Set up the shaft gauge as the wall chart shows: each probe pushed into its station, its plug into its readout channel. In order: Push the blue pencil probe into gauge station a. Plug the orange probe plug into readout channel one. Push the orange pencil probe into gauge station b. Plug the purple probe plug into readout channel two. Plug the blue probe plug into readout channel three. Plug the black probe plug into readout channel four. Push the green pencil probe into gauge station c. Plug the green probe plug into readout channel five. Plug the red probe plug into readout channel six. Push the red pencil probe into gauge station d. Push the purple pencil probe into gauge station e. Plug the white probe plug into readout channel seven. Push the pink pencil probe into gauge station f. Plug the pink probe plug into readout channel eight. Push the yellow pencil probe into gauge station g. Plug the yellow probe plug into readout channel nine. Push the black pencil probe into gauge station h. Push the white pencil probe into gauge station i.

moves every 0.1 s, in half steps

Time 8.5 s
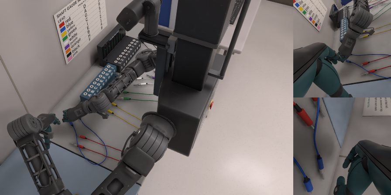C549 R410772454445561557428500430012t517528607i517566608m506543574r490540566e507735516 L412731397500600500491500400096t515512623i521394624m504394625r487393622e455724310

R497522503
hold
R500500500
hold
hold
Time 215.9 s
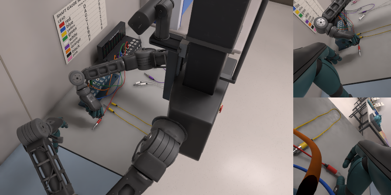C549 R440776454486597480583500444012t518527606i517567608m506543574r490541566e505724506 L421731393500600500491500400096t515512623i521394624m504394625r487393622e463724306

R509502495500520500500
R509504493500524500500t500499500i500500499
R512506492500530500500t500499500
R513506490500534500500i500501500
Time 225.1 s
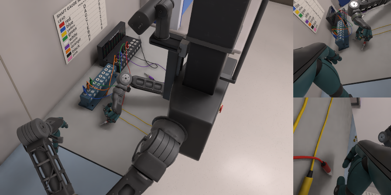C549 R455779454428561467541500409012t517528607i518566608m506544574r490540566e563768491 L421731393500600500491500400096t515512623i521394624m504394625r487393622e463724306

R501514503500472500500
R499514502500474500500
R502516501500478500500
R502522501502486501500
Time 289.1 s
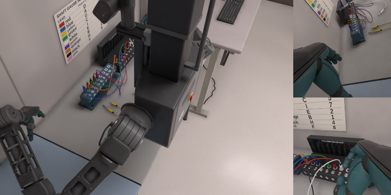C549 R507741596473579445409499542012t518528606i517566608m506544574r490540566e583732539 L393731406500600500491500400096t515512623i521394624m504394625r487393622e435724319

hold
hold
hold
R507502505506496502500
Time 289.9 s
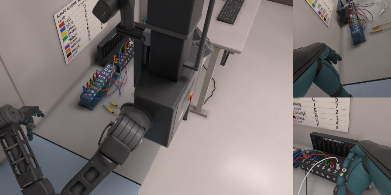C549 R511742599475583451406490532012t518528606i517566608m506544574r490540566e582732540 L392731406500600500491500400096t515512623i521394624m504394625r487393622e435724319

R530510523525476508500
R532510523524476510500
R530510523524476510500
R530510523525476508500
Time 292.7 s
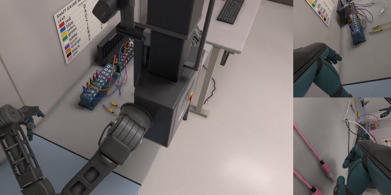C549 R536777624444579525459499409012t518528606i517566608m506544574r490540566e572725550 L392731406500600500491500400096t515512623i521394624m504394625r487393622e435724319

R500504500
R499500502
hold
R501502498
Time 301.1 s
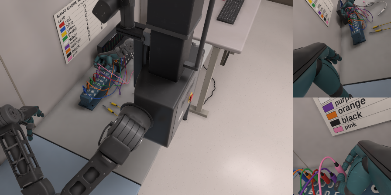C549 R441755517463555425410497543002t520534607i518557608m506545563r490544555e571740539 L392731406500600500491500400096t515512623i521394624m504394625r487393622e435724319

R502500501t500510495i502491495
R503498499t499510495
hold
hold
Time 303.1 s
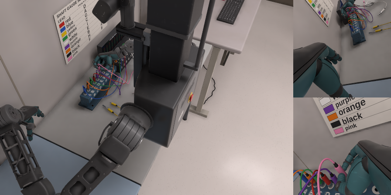C549 R441755517461553425410494543001t518534606i519557608m506545563r490544555e572742538 L392731406500600500491500400096t515512623i521394624m504394625r487393622e435724319

hold
hold
hold
R500498500t500506497i501493496
R500496500
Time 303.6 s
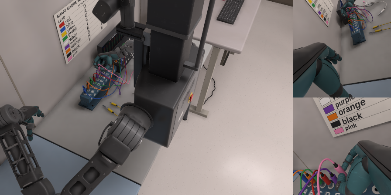C549 R441755517461553425410494543001t518534606i519557608m506545563r490544555e572742538 L392731406500600500491500400096t515512623i521394624m504394625r487393622e435724319

R502496501501500498500
R504496500500500489500
R506498500500500485500
R504502501
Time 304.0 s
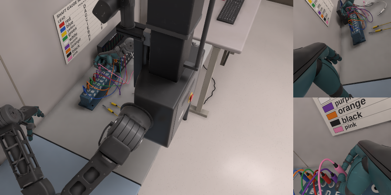C549 R442754517464555425410499543001t518534606i519557608m506545563r490544555e571739541 L392731406500600500491500400096t515512623i521394624m504394625r487393622e435724319

R503506499
R501506498
R500506500
R500506500
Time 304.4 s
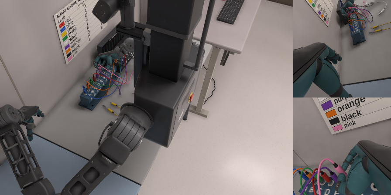C549 R442755517465556425410500543001t518534606i519557608m506545563r490544555e571739540 L392731406500600500491500400096t515512623i521394624m504394625r487393622e435724319

R500508500t500507497i501492496
R502500501t500509496i502491495
R502498501
hold
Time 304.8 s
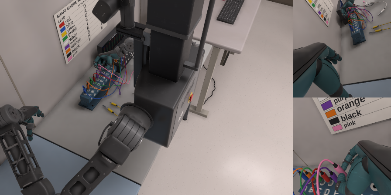C549 R442755517465556425410501543001t518535606i520557608m506545563r490544555e571739541 L392731406500600500491500400096t515512623i521394624m504394625r487393622e435724319

hold
hold
hold
Rt500506498i499493496
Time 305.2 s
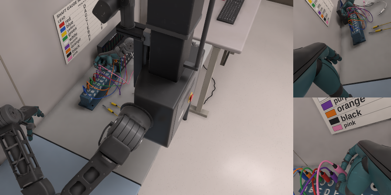C549 R442755517465556425410501543001t518535606i520557608m506545563r490544555e571739541 L392731406500600500491500400096t515512623i521394624m504394625r487393622e435724319

R500498500
R500496500t501506497
R500494500497500501500
R497496497494500504500
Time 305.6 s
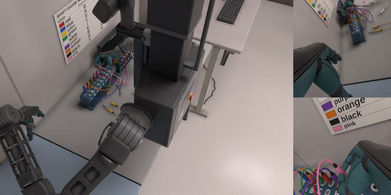C549 R442755517465555425410501543001t518534607i518557608m506545563r490544555e571739541 L392731406500600500491500400096t515512623i521394624m504394625r487393622e435724319

R497502497495500507500
R499506497496500505500
R500506500
R499504502
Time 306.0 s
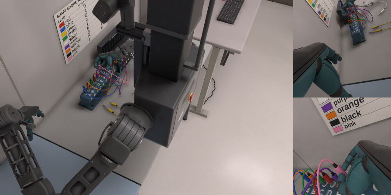C549 R442755516463552423410499543001t518534606i518557608m506545563r490544555e572741539 L392731406500600500491500400096t515512623i521394624m504394625r487393622e435724319

R499504502
R500506500
R501508498t500507497
R500500500t500509496i502491495
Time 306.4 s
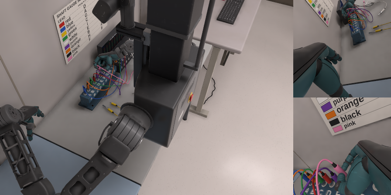C549 R441756517463551423410499543001t519534606i518557608m506545563r490544555e571741538 L392731406500600500491500400096t515512623i521394624m504394625r487393622e435724319

R502498501
hold
hold
hold
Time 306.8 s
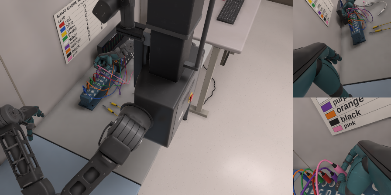C549 R441755517463552423410499543001t518534606i519557608m506545563r490544555e572741539 L392731406500600500491500400096t515512623i521394624m504394625r487393622e435724319

hold
Rt500507497i501492496
Rt500506497i501493496
hold
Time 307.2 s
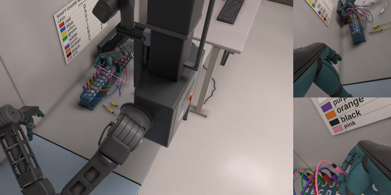C549 R441755517463552423410499543001t518534606i519557608m506545563r490544555e572741539 L392731406500600500491500400096t515512623i521394624m504394625r487393622e435724319

R500498500
R500494500502500501500
R501492503508500501500
R500496506513500499500
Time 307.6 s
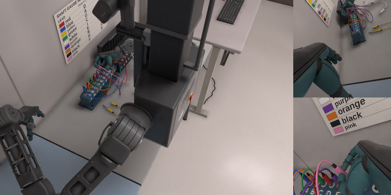C549 R442754517463555425410497543001t518534606i519557608m506545563r490544555e572740539 L392731406500600500491500400096t515512623i521394624m504394625r487393622e435724319

R500502506512500498500
R499504502
R501506498
R501506498
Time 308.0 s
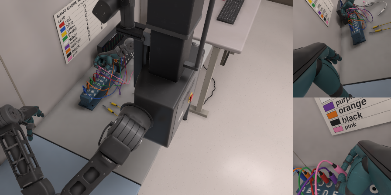C549 R441755518463557427410496543001t518534606i519557608m506545563r490544555e572739540 L392731406500600500491500400096t515512623i521394624m504394625r487393622e435724319

R500506500
R499506502
R500508500
R500510500
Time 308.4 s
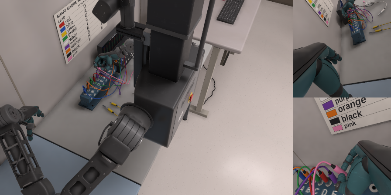C549 R441756518463557427410496543001t518534606i519557608m506545563r490544555e572740540 L392731406500600500491500400096t515512623i521394624m504394625r487393622e435724319

R500512500
R500510500
R500510500
R500500500t499508497i501492495
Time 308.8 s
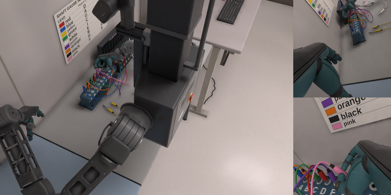C549 R441758517463557427410496543001t519534606i519557608m506545563r490544555e572741539 L392731406500600500491500400096t515512623i521394624m504394625r487393622e435724319

Rt499509496i501491494
Ri502491494
hold
hold
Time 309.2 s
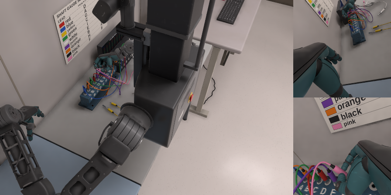C549 R441758517463557427410496543001t518535606i518557608m506545563r490544555e572740539 L392731406500600500491500400096t515512623i521394624m504394625r487393622e435724319

hold
hold
Rt499506498i501493496
hold
R502504501t500507496
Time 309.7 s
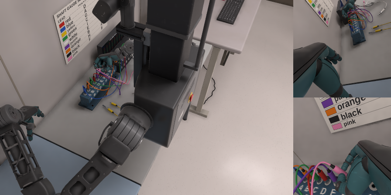C549 R441758517463557427410496543001t518534606i518557608m506545563r490544555e572740539 L392731406500600500491500400096t515512623i521394624m504394625r487393622e435724319

R502508501
R502512501t501508496i502492496
R502516501t500510495i502491495
R502518501500500500500t500512494i502489493
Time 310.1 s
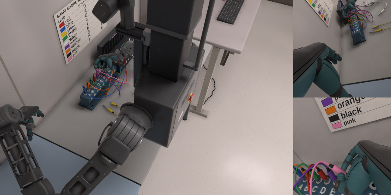C549 R441760517463557427410496543001t520535606i519557608m506545563r490544555e572741539 L392731406500600500491500400096t515512623i521394624m504394625r487393622e435724319

R502516501t500513493i502488492
R504518501t500514492i503486491
R504520501t500516491
R506524502i503485491
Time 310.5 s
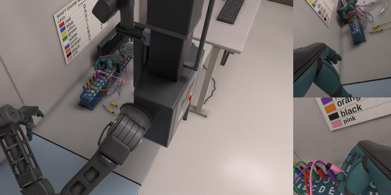C549 R441761517462557427410495543000t521536606i519557607m506545563r490544555e572742538 L392731406500600500491500400096t515512623i521394624m504394625r487393622e435724319

R506526500
R506530500
R505532498
R508530497
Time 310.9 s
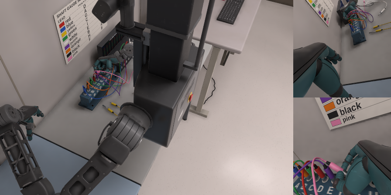C549 R440763517462557427410495543000t523537605i519557608m506545563r490544555e571742537 L392731406500600500491500400096t515512623i521394624m504394625r487393622e435724319

hold
hold
R513516501499500497500
hold
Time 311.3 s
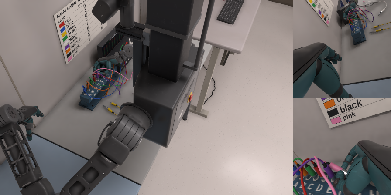C549 R440764517462558428410495543000t523538605i519558609m506545563r490544555e571743537 L392731406500600500491500400096t515512623i521394624m504394625r487393622e435724319

hold
R513516501
hold
hold
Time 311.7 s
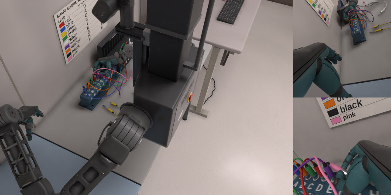C549 R440764517463558428410495543000t523538605i519558609m506545563r490544555e571743537 L392731406500600500491500400096t515512623i521394624m504394625r487393622e435724319

hold
hold
hold
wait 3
R513502501
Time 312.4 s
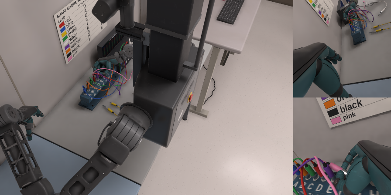C549 R440764517463558428410495543000t523538605i519558609m506545563r490544555e571743537 L392731406500600500491500400096t515512623i521394624m504394625r487393622e435724319

R513486501t497512493i503484490
R514462503
R514440503
R515426506501496503500t499511493i503487492
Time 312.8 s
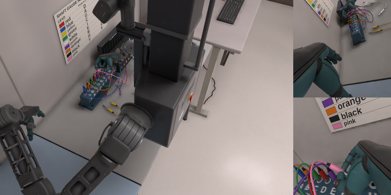C549 R442756517463558427410496543000t520537606i518558608m506545563r490544555e572740540 L393731406500600500491500400096t515512623i521394624m504394625r487393622e435724319

R522428509505492504500t499509495i502489494
R532452511510482506500t500511493i503488493
R538478508515474510500t500510494i502490494
R536492506517470511500t501512493i500488493
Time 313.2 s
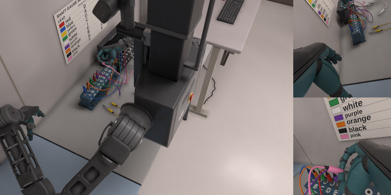C549 R449745519469562428406489531000t519535606i523557608m506545563r490544555e576734542 L393731406500600500491500400096t515512623i521394624m504394625r487393622e435724319

R535496503519468512500t502511494i497490494
R536496506519468512500t502507496i501494497
R538496507519470512500t501506497
R539496505519470512500t501508496i501493497
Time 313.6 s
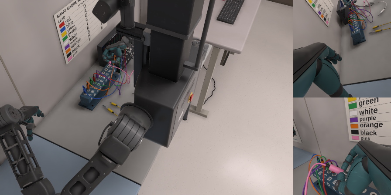C549 R457745520479570432403477506001t520535606i519557608m506545563r490544555e578735540 L392731406500600500491500400096t515512623i521394624m504394625r487393622e435724319

R537496504519468512500t501507496i501495497
R536496506517468511500t501508496i501493497
R536496506517470511500t501510495i501492496
R538498507519470512500t501511494i501491495
